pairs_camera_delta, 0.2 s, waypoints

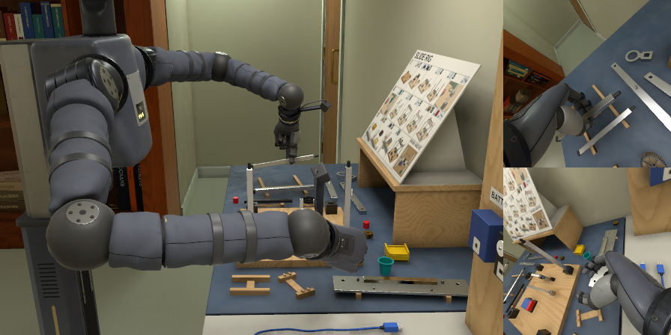R 152 139 928, -16 19 97, 97 19 13, 36, tips 15 22 124, 24 72 125, 6 73 125, -10 40 66, -21 39 60. L 124 -26 1510, -2 98 18, -2 18 -98, 8, tips 15 -36 124, 23 -58 125, 6 -59 125, -10 -42 56, -22 -41 51. Base. Camera 1362, -2 -95 -30

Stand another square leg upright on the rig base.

R: position x=+0 y=+0 z=+0 grip=-1 thumb thumb_x=+0 thumb_y=+0 thumb_z=+0 index index_x=+0 index_y=+0 index_z=+0 middle middle_x=+0 middle_y=-1 middle_z=+0 ring ring_x=+0 ring_y=+1 ring_z=-1 little little_x=+0 little_y=+0 little_z=+0 | L: position x=+5 y=-9 z=-12 rotation rx=-3.8 ry=+5.7 rz=-2.6 grip=-8 thumb thumb_x=+1 thumb_y=-14 thumb_z=-5 index index_x=+0 index_y=+6 index_z=-3 middle middle_x=+0 middle_y=+5 middle_z=-3 ring ring_x=+0 ring_y=+0 ring_z=+0 little little_x=+0 little_y=+0 little_z=+0 | base forward=+0 left=+0 turn_left=+0.0
